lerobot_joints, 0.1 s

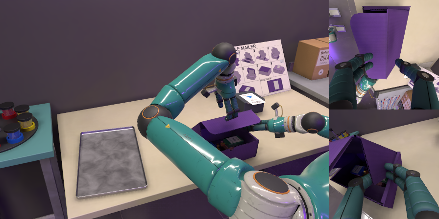R joints 52 57 -27 128 31 -51 145, 571 -111 108, 76 50 -41, 42 -86 -28, 1, tips 0 -9 145, 12 9 145, -12 10 147. L joints 112 48 -51 95 -92 96 70, 545 23 226, 20 -25 -95, 98 -2 21, 50, tips 0 34 145, 12 -33 147, -12 -33 147. Torso joints 380. Base. Camera -204 536 713, 82 -31 -48, -36 -93 -1
{"right_j1.pos": 51.9, "right_j2.pos": 57.3, "right_j3.pos": -26.5, "right_j4.pos": 127.8, "right_j5.pos": 30.7, "right_j6.pos": -51.4, "right_j7.pos": 144.7, "right_grip.pos": 1, "right_thumb_x.pos": 0.0, "right_thumb_y.pos": -8.7, "right_thumb_z.pos": 145.2, "right_index_x.pos": 11.5, "right_index_y.pos": 8.7, "right_index_z.pos": 145.5, "right_middle_x.pos": -11.5, "right_middle_y.pos": 10.5, "right_middle_z.pos": 147.2, "left_j1.pos": 112.1, "left_j2.pos": 47.8, "left_j3.pos": -50.5, "left_j4.pos": 95.1, "left_j5.pos": -91.7, "left_j6.pos": 95.8, "left_j7.pos": 69.5, "left_grip.pos": 39, "left_thumb_x.pos": 0.0, "left_thumb_y.pos": 34.0, "left_thumb_z.pos": 145.4, "left_index_x.pos": 11.5, "left_index_y.pos": -32.6, "left_index_z.pos": 146.8, "left_middle_x.pos": -11.5, "left_middle_y.pos": -32.7, "left_middle_z.pos": 146.6, "t1.pos": 379.7, "forward.pos": 0.0, "left.pos": 0.0, "turn_left.pos": 0.0}

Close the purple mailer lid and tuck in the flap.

{"right_j1.pos": 52.1, "right_j2.pos": 57.6, "right_j3.pos": -26.7, "right_j4.pos": 127.2, "right_j5.pos": 31.7, "right_j6.pos": -50.8, "right_j7.pos": 144.4, "right_grip.pos": 0, "right_thumb_x.pos": 0.0, "right_thumb_y.pos": -3.7, "right_thumb_z.pos": 142.7, "right_index_x.pos": 11.5, "right_index_y.pos": 7.2, "right_index_z.pos": 145.5, "right_middle_x.pos": -11.5, "right_middle_y.pos": 4.5, "right_middle_z.pos": 144.7, "left_j1.pos": 111.4, "left_j2.pos": 46.0, "left_j3.pos": -51.7, "left_j4.pos": 95.2, "left_j5.pos": -93.7, "left_j6.pos": 94.5, "left_j7.pos": 72.2, "left_grip.pos": 40, "left_thumb_x.pos": 0.0, "left_thumb_y.pos": 34.4, "left_thumb_z.pos": 145.4, "left_index_x.pos": 11.5, "left_index_y.pos": -33.1, "left_index_z.pos": 146.8, "left_middle_x.pos": -11.5, "left_middle_y.pos": -33.2, "left_middle_z.pos": 146.7, "t1.pos": 379.5, "forward.pos": -0.1, "left.pos": -0.1, "turn_left.pos": 0.0}
